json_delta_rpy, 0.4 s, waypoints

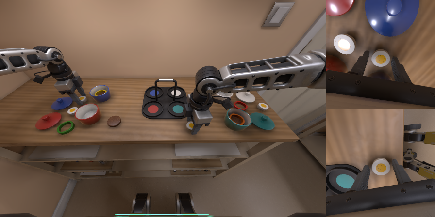R 363 -117 903, 0 0 -100, -99 -12 0, 53. L 524 412 903, 0 1 -100, 98 19 0, 53. Base. Head 0 48. Camera 119 0 1276, 67 0 -74, 0 -100 0

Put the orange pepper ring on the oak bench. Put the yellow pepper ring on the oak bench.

{"right": {"position": {"x": 2.2, "y": -11.9, "z": 32.2}, "rotation": {"roll": -0.1, "pitch": 0.0, "yaw": 0.1}}, "left": {"position": {"x": 0.2, "y": -1.9, "z": 21.3}, "rotation": {"roll": -0.1, "pitch": 0.0, "yaw": 0.0}}, "head": {"pan": -0.1, "tilt": 0.0}}
